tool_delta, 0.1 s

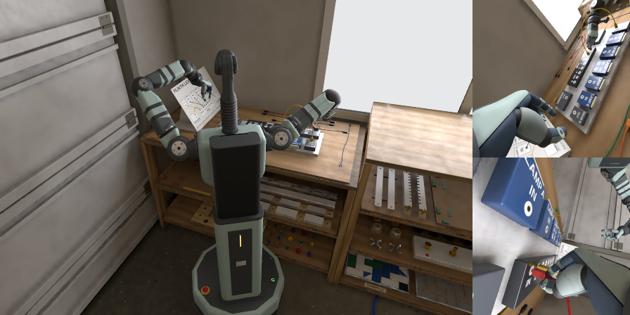R 285 905 1573, -24 69 68, -96 -7 -27, 0, tips 11 31 105, 13 48 106, 5 37 61, -8 34 55. L -173 688 1502, 0 100 -1, -59 0 -81, 13, tips 13 -21 104, 13 -57 105, 5 -37 62, -9 -34 55. Base. Camera 996, -2 58 81, 100 3 0

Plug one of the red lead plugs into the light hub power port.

R502499501500500500500t502502500i501496499m500500500r500500500 L500500500500500500501t500501500i500500500m500500500r500500500 B500500500
